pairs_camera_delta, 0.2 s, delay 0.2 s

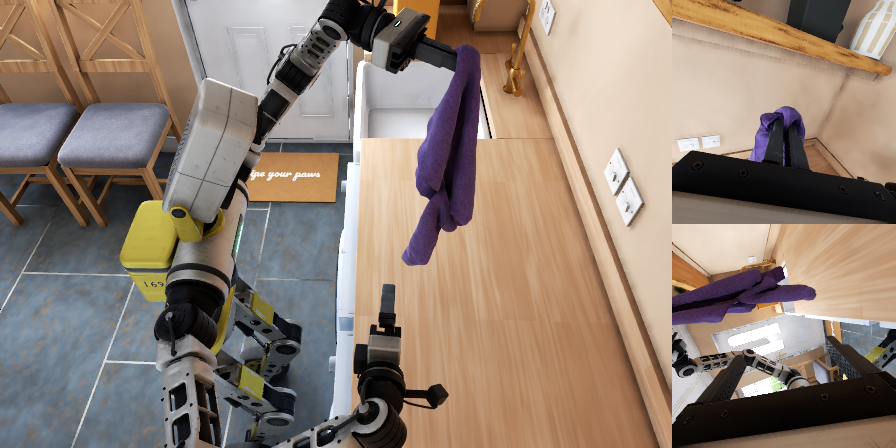R 86 159 831, 14 -55 82, 1 83 55, 110. L 187 -253 761, 86 44 -25, -51 68 -53, 5. Base. Camera 1998, -4 -64 -77

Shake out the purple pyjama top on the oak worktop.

R: position x=-9 y=+14 z=-2 rotation rx=-13.8 ry=-1.5 rz=+0.3 | L: position x=+25 y=+77 z=-21 rotation rx=+2.6 ry=+1.0 rz=+6.2 grip=-2 | base forward=+0 left=+0 turn_left=+0.0
